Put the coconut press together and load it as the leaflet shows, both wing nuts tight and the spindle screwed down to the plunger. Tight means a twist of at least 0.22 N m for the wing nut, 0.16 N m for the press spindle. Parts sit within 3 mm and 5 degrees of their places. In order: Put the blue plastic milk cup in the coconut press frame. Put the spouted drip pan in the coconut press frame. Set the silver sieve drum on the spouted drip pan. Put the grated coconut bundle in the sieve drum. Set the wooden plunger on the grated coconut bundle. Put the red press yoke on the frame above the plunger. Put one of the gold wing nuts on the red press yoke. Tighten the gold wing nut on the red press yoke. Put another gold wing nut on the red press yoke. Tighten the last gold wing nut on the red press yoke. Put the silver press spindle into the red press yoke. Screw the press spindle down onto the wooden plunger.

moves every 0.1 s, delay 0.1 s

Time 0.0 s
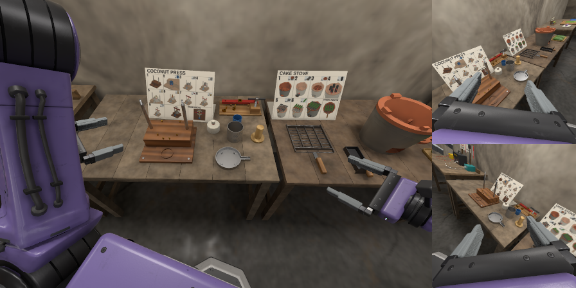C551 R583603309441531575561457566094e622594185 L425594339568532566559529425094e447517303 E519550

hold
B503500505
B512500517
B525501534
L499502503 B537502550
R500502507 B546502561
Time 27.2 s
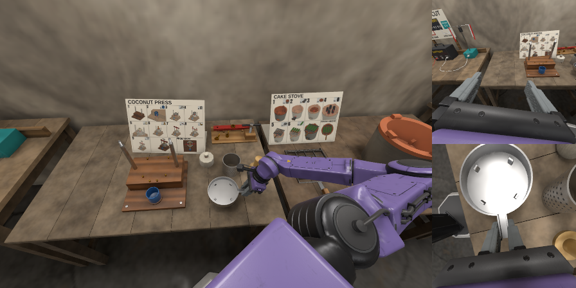C548 R529676342466594501504500600020e611586301 L369595227482532593595529508094e411519226 E462547

R444466490498523498500
R441472488499524499500
R439480486499525499500
R437486484500525500500e425458572
R435492482500525500500e413461566
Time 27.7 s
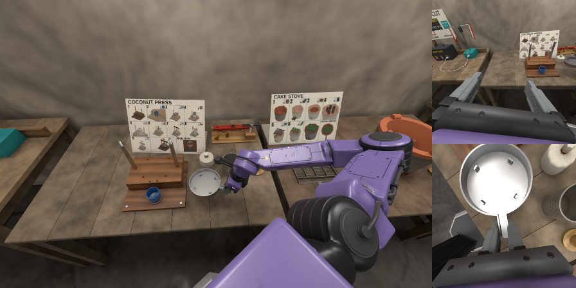C548 R508664339472596510536501593020e599579321 L369595227482532593595529509094e411519226 E462547

R434495479500524501500e406473554
R432497478500524501500e404486542 Le501501500
R432497478500524502500e406495528
R432498478500525502500e407503517
R433497480501525502500e412506508
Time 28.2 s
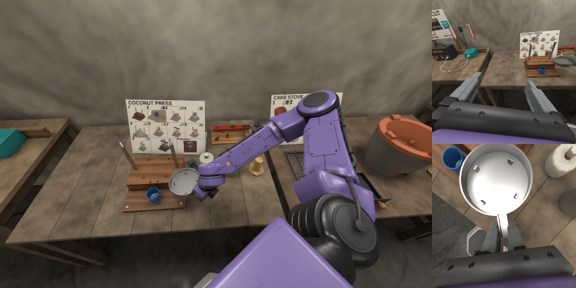C548 R483663332479596519565499576020e564568343 L369596227482532593595529509094e410519226 E462547

R434497484501525502500e416509500
R435497490502524502500e424511494
R438497500502524502500e434512490
R441497511502524502500e442511487
R444497524503524503500e450512486
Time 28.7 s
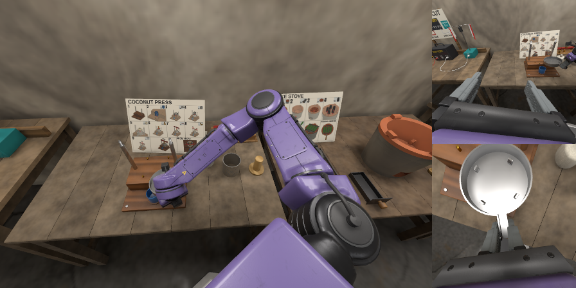C548 R457662327487596526587498550020e532570344 L369595227482532593595529509094e411518226 E462547

R447497534504524503500e455512485
R450498541504524504500
R454499545505523503500
R463504542504518503500
R475509536504512502500
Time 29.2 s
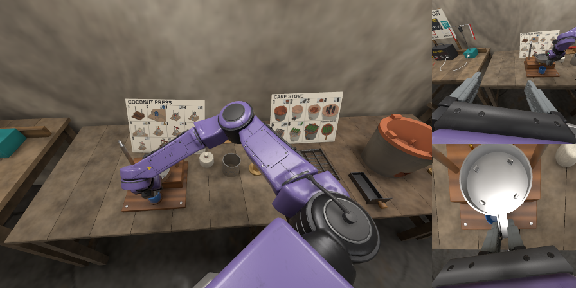C548 R436662339494595532598500518020e514575338 L369595227482532593595529509094e411519226 E462547

R486511527503506502500
R495510519
R499506511
hold
hold
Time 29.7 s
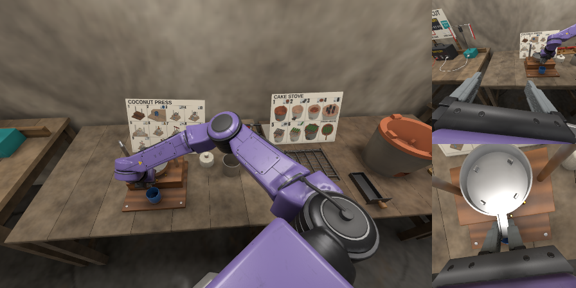C548 R429666349496594534600501507020e508580335 L369595227482532593595529508094e411519226 E462547

hold
R500499501502501499500
hold
hold
hold
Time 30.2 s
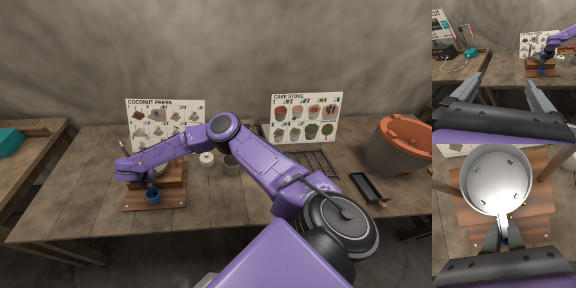C548 R429666350497594535600500507020e507581335 L369595227482532593595529508094e411519226 E462547

hold
hold
R501498500
hold
R501498501
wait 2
R501502500
R501506500
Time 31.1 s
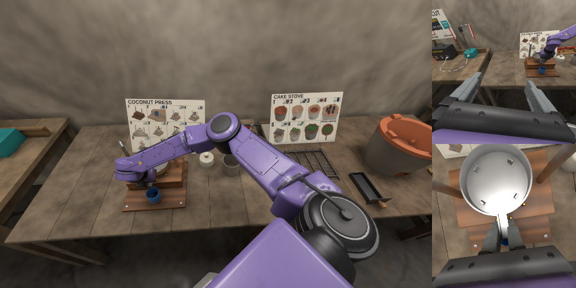C548 R429666350497594535600500507020e508580335 L369595227482532593595529508094e411519226 E462547

R502510500501501500500
R501512501
R501512501
R501511500
R500508500
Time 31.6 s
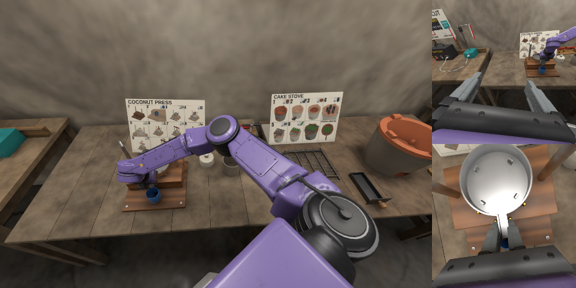C548 R430670351498594535600500506020e507583334 L369595227482532593595529508094e411519226 E462547

hold
R500502500
hold
hold
R500503500500500499514
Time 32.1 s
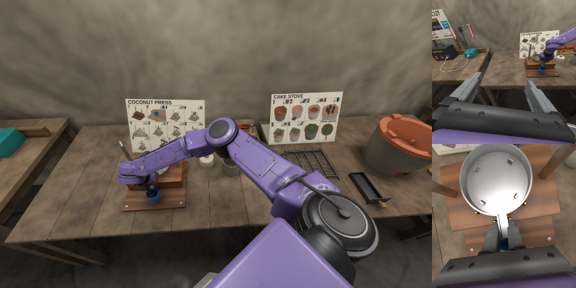C548 R430672351498593536600500506020e506584334 L369595227482532593595529508094e411519226 E462547

hold
hold
hold
R500501500
R500494497
R501486494
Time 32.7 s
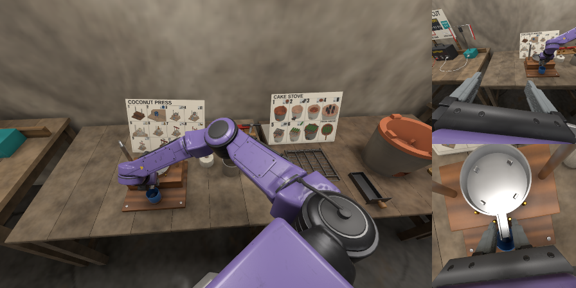C548 R430672351498593536600500505034e506584334 L369595227482532593595529508094e411519226 E462547

R509476492500500500500
R521470493501501500500
R540476499502503500500
R556484506504504500540
R568492511504505500540
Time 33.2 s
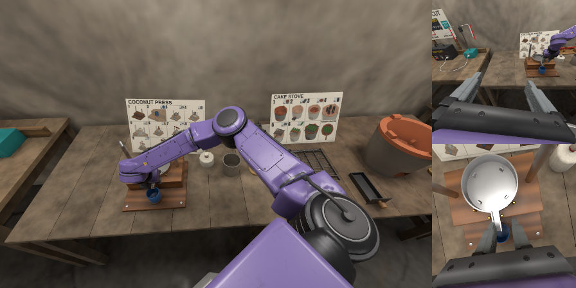C548 R437663349499593537600500504035e512577338 L369596227482532593595529508094e411519226 E462547

R572495513505505500540
R575497513505505499520
R575497513505505499500
R575497513505505499500
R575497513505505499500
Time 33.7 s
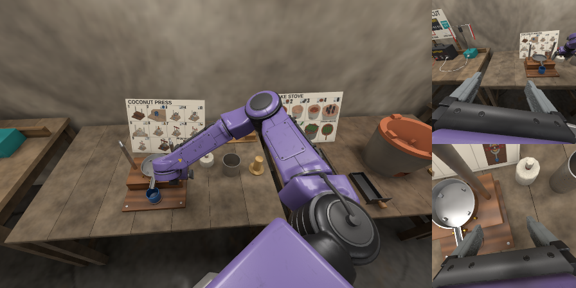C548 R465661354501590544600500498094e533571345 L369595227482532593595529508094e411519226 E462547

R575497513505506499500
R575498513505506499500
R575497514505506499500
R574497513505505499500
R571498513505505499500
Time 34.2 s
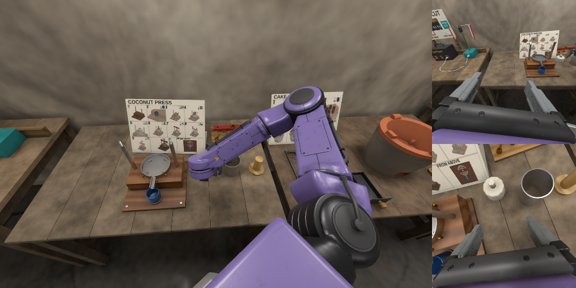C548 R494660359504587550600500491094e559567344 L369595227482532593595529508094e411519226 E462547

R565500512504505500500
R553503511503504500500
R540506511503503500500
R525510510502502499500
R513512509
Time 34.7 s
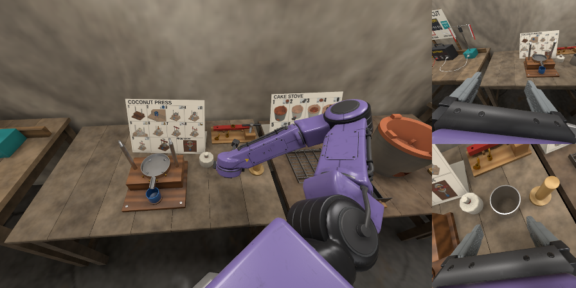C548 R516660363507584553599501486094e583571335 L369595227482532593595529508094e411519226 E462547

R506511508
R502508506
hold
hold
hold
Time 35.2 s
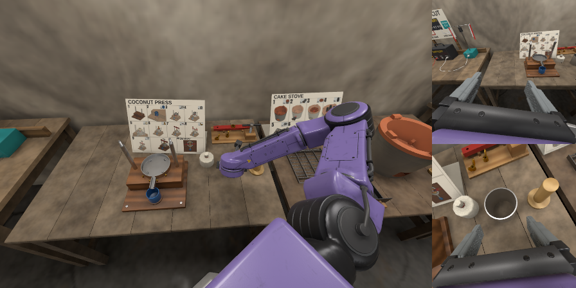C548 R518664366508584554599500485094e584572334 L369595227482532593595529508094e411519226 E462547

R500500500
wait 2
R500504502
R501508506
R501517512
R501524518
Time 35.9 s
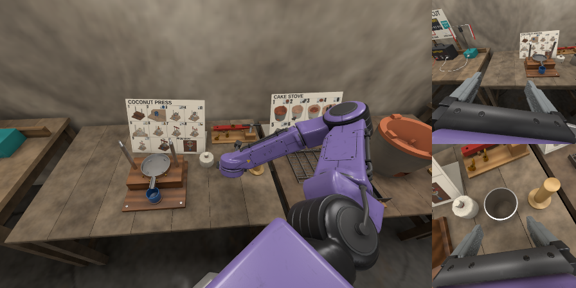C548 R518665367508584554599500485094e583572335 L369595227482532593595529508094e411519226 E462547

R501527522
R501525524
R502520524
R503515522
R503511521
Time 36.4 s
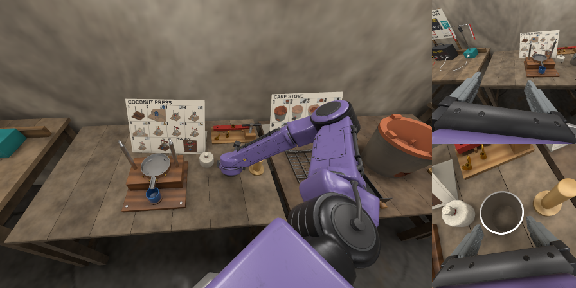C548 R519675376508584554599500485094e578573338 L369595227482532593595529508094e411519226 E462547

R503510520
R502508519
R502507516
R501505511
R501503506
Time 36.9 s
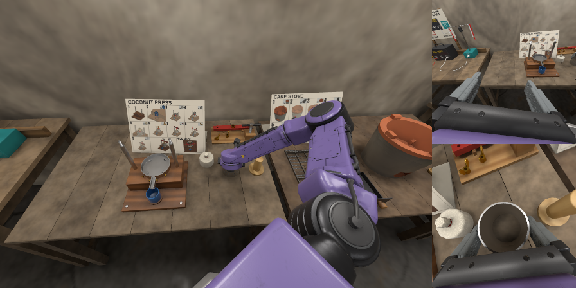C548 R520678383508584554599500485094e575575339 L369595227482532593595529508094e411519226 E462547

hold
hold
hold
R500500500500500500460
R500500500500500500460
R500500500500500500460
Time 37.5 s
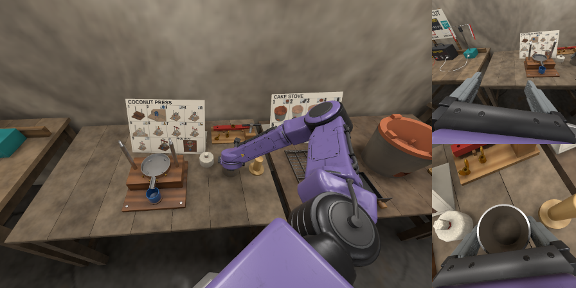C548 R520679384508584554599500485093e575575339 L369595227482532593595529508094e411519226 E462547

hold
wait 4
R500495500
R500490500
R500481500
R500474500
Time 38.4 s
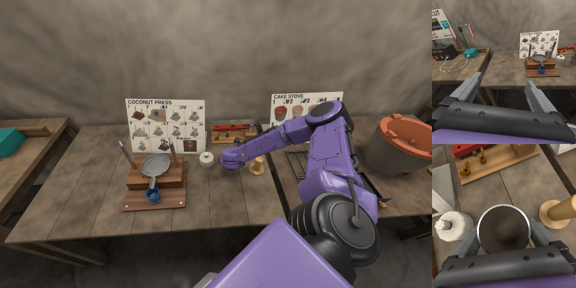C548 R520678384508584554599500486093e575574339 L369595227482532593595529508094e411519226 E462547

R500473499
R500477500
R500486500
hold
R500497500
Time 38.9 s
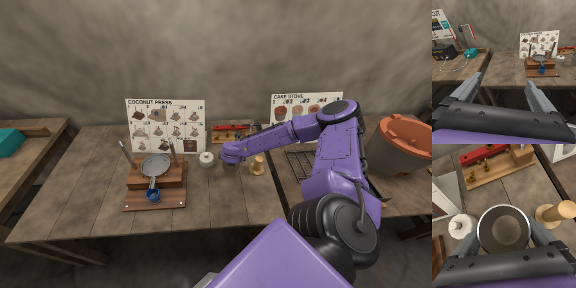C548 R520669384508584554599500485093e580572337 L369595227482532593595529508094e411519226 E462547

hold
hold
hold
R496495496500499500500
R490489493500498500500
R479479485500495500500
